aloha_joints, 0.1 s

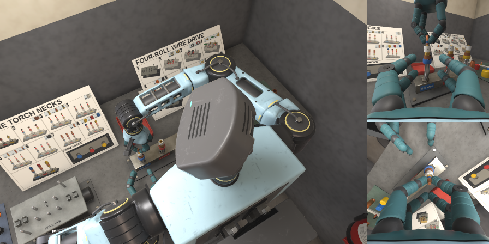R joints 87 -3 -95 87 -93 85 -137, 368 110 179, 0 0 -100, 67 74 0, 3, tips 18 -7 131, 19 13 131, -19 6 130, -19 -5 130. L joints 29 55 -121 111 -101 -91 -141, 290 151 120, 90 -38 22, -39 -92 0, 42, tips 19 29 131, 19 -30 132, -19 -29 131, -19 29 131. Torso joints 780. Base. Camera -88 165 1079, 45 -23 -86, -49 -87 -2
[0.509, 0.964, -2.105, 1.943, -1.767, -1.595, -2.454, 0.38, 0.019, 0.029, 0.131, 0.019, -0.030, 0.132, -0.019, -0.029, 0.131, -0.019, 0.029, 0.131, 1.521, -0.055, -1.660, 1.525, -1.620, 1.485, -2.388, 0.03, 0.018, -0.007, 0.131, 0.019, 0.013, 0.131, -0.019, 0.006, 0.130, -0.019, -0.005, 0.130, 0.780, 0.000, 0.000, 0.000]

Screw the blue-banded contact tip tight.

[0.509, 0.965, -2.105, 1.943, -1.767, -1.595, -2.452, 0.38, 0.019, 0.029, 0.131, 0.019, -0.029, 0.131, -0.019, -0.028, 0.131, -0.019, 0.029, 0.131, 1.518, -0.045, -1.657, 1.555, -1.628, 1.489, -2.010, 0.00, 0.018, 0.008, 0.123, 0.019, -0.008, 0.121, -0.019, -0.012, 0.120, -0.019, 0.014, 0.119, 0.780, 0.000, 0.000, 0.000]
